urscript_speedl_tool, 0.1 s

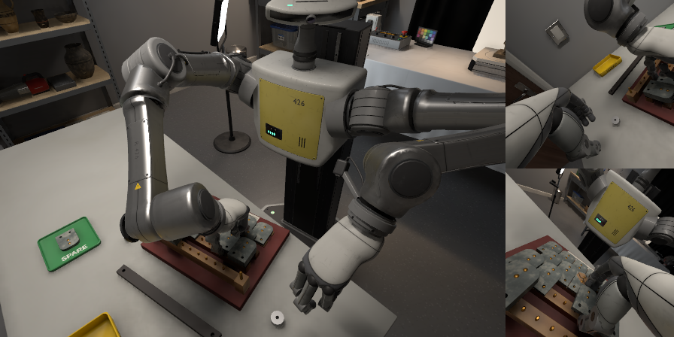R -76 534 398, -1 100 -1, 51 1 86, 53, tips 13 16 134, 26 85 136, 7 86 135, -10 44 66. L 93 462 240, 0 100 0, 79 0 61, 35, tips 14 -25 134, 25 -76 135, 7 -77 135, -11 -43 71. Base. Camera 589, -2 64 77, 100 4 0

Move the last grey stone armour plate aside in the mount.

speedl(in_tool([0.002, -0.005, -0.013, 0.00, 0.00, 0.00]), a=5) # right
rq_move(160) # right
set_thumb([0.000, 0.000, 0.000]) # right
set_index([0.000, 0.000, 0.000]) # right
set_middle([0.000, 0.000, 0.000]) # right
set_ring([0.000, 0.000, 0.000]) # right
speedl(in_tool([0.000, 0.000, 0.000, 0.00, 0.00, 0.00]), a=5) # left
rq_move(167) # left
set_thumb([0.000, 0.000, 0.000]) # left
set_index([0.000, 0.000, 0.000]) # left
set_middle([0.000, 0.000, 0.000]) # left
set_ring([0.000, 0.000, 0.000]) # left
set_base([0.000, 0.000, 0.00])
